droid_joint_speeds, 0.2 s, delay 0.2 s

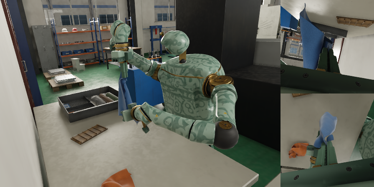R joints 138 16 -82 83 -113 141 86, 458 -53 366, 0 0 -100, -92 -39 0, 2. L joints 87 42 -76 111 129 -40 -32, 488 -20 181, 0 -94 -34, 100 0 0, 3. Torso joints 212. Base. Camera 849 753 570, -48 -82 -32, -85 52 -7

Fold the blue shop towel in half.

[-0.01, 0.12, 0.00, 0.17, 0.06, -0.06, -0.32, 1.00, 0.42, 0.08, -0.18, 0.11, -0.02, -0.36, 0.51, 1.00, 0.000, 0.000, 0.000, 0.00]
